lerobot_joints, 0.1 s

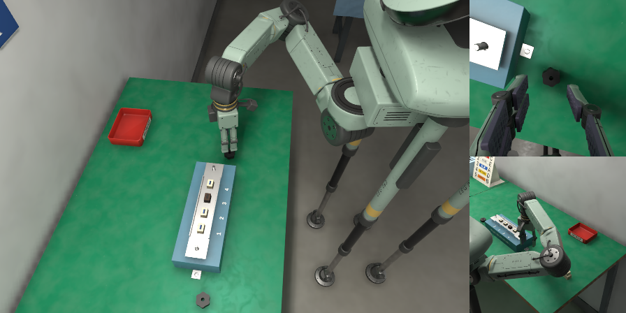R joints 71 107 -67 129 -63 96 -128, 559 -7 100, 0 0 -100, 20 -98 0, 50. Torso joints 555. Base. Camera 528 599 857, 1 -58 -81, -100 0 -2
{"j1.pos": 70.6, "j2.pos": 106.8, "j3.pos": -67.1, "j4.pos": 128.8, "j5.pos": -62.7, "j6.pos": 96.2, "j7.pos": -128.2, "grip.pos": 41, "t1.pos": 555.1, "forward.pos": 0.0, "left.pos": 0.0, "turn_left.pos": 0.0}

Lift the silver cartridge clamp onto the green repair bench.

{"j1.pos": 65.7, "j2.pos": 112.7, "j3.pos": -66.9, "j4.pos": 124.7, "j5.pos": -58.4, "j6.pos": 94.5, "j7.pos": -104.8, "grip.pos": 62, "t1.pos": 552.9, "forward.pos": 0.1, "left.pos": 0.0, "turn_left.pos": 0.0}
